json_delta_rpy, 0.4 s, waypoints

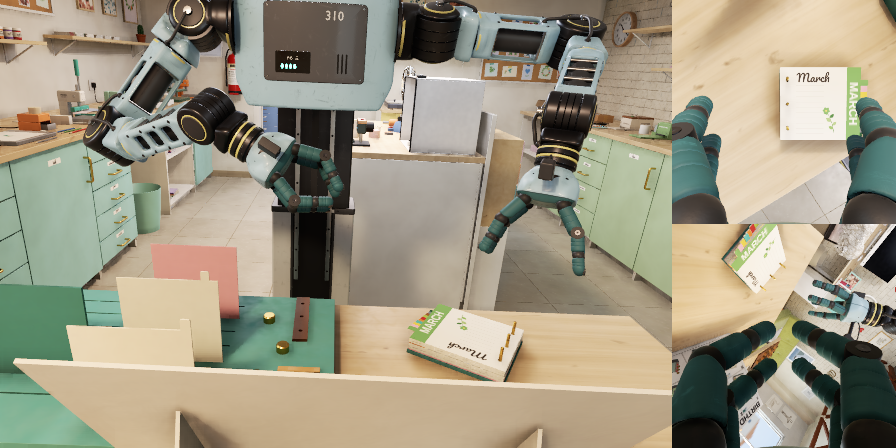R 385 39 248, 17 86 -48, -47 50 72, 12, tips 18 -14 131, 19 14 131, -19 15 131, -19 -14 131. L 427 348 180, 36 -23 -91, -54 -84 0, 112, tips 18 66 131, 19 -66 131, -19 -66 131, -19 66 131. Base. Camera 1062 40 441, -94 2 -33, 0 100 4

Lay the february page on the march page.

{"right": {"position": {"x": 44.3, "y": -81.0, "z": 10.5}, "rotation": {"roll": -18.5, "pitch": -6.1, "yaw": 21.4}, "thumb": {"thumb_x": 0.0, "thumb_y": -0.2, "thumb_z": 0.1}, "index": {"index_x": 0.0, "index_y": -0.6, "index_z": 0.4}, "middle": {"middle_x": 0.0, "middle_y": -0.5, "middle_z": -0.1}, "ring": {"ring_x": 0.0, "ring_y": 0.6, "ring_z": -0.1}}, "left": {"position": {"x": -0.1, "y": -0.3, "z": 0.2}, "thumb": {"thumb_x": 0.0, "thumb_y": -0.4, "thumb_z": 0.2}, "index": {"index_x": 0.0, "index_y": -0.3, "index_z": -0.1}, "middle": {"middle_x": 0.0, "middle_y": 0.1, "middle_z": -0.4}, "ring": {"ring_x": 0.0, "ring_y": -0.4, "ring_z": -0.2}}, "base": {"forward": 0.1, "left": -0.2, "turn_left": 0.0}}
